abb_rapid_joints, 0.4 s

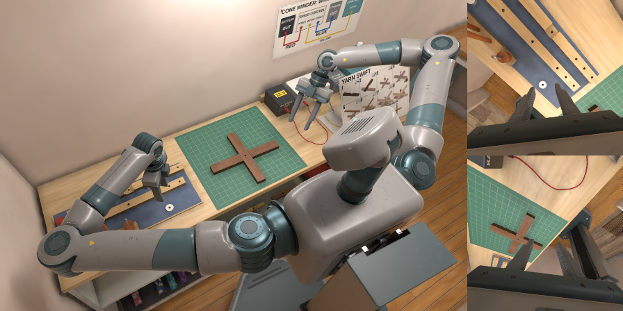R joints 116 52 -124 111 -52 63 -74, 505 -213 182, -21 41 -89, -90 -44 1, 60. L joints 76 70 -77 126 86 -92 114, 467 373 117, 0 -1 -100, 86 -51 1, 52. Torso joints 734. Base. Camera -155 410 1101, 54 -27 -80, -42 -90 3
T_ROB_R: MoveAbsJ [116.3,51.5,-124.2,111.3,-51.7,62.6,-73.8], vmax, fine, tool0;
T_ROB_R: g_MoveTo 60.3;
T_ROB_L: MoveAbsJ [75.8,70.0,-76.7,125.8,85.9,-92.2,114.3], vmax, fine, tool0;
T_ROB_L: g_MoveTo 52.2;
Set_torso [733.7];
Set_base [0.0,0.0,0.0];

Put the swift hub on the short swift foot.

T_ROB_R: MoveAbsJ [105.7,47.5,-125.7,110.0,-52.9,40.4,-62.1], vmax, fine, tool0;
T_ROB_L: MoveAbsJ [73.7,84.3,-76.4,123.2,87.1,-88.3,114.0], vmax, fine, tool0;
Set_base [0.0,-0.1,0.0];
